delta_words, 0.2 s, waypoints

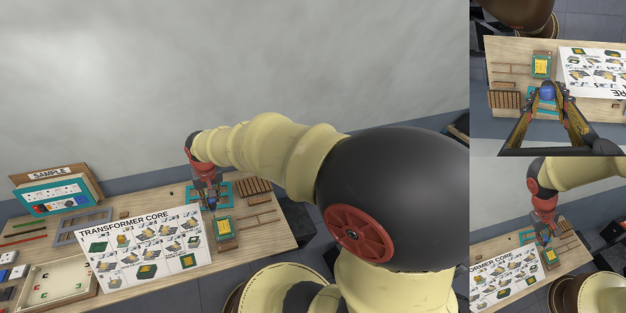R -86 643 356, 1 100 -1, -94 0 -35, 31. Base. Camera 1687, 0 75 66, 100 0 0

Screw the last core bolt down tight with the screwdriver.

R right 1 down 3 cw 28 close 5 B500500500
